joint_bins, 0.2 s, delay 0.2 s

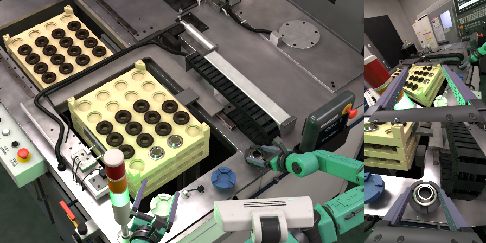R joints 60 111 -93 112 -77 5 -15, 444 -402 51, 80 3 -60, 4 -100 0, 62. L joints 27 47 13 140 -93 65 -13, 371 60 372, 63 -77 -12, -76 -58 -31, 80. Torso joints 778. Camera -296 513 1686, 49 -38 -79, -62 -79 0

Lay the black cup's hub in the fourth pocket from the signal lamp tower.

127 128 129 128 128 128 129 138 128 128 128 128 128 128 128 255 128
